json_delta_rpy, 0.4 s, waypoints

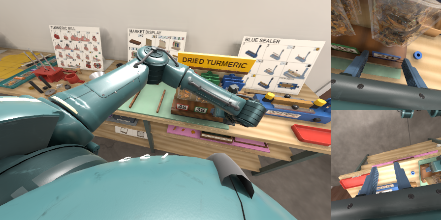R 357 -346 332, 0 0 -100, -18 98 0, 34. L 503 -67 85, 64 13 -76, 20 -98 0, 72. Base. Head 25 49. Camera 100 33 478, 59 27 -76, 42 -91 0

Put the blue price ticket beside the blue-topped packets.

{"left": {"position": {"x": -56.1, "y": 132.5, "z": 25.4}, "rotation": {"roll": -0.5, "pitch": 1.7, "yaw": -0.8}}, "base": {"forward": 0.2, "left": 0.1, "turn_left": 0.0}, "head": {"pan": 0.1, "tilt": -0.1}}
